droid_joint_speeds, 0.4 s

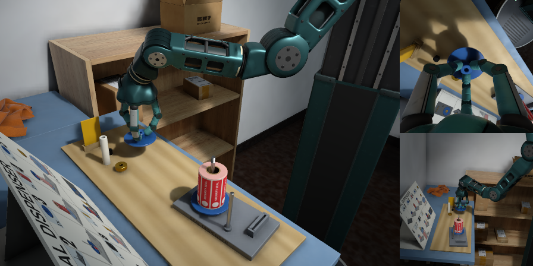R joints 52 25 74 -24 -66 -140, 353 -418 938, 0 -1 -100, -4 100 -1, 18, tips 0 -17 151, 14 8 151, -15 9 151. Torso joints 827. Camera 827 84 1344, -72 -48 -51, -57 82 4

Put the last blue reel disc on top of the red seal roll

[-0.42, -0.30, 0.93, -0.15, -0.75, 0.09, 0.98, 0.000, 0.000, 0.000, 0.000, 0.000, 0.000, 0.000, 0.000, 0.000, 0.000]
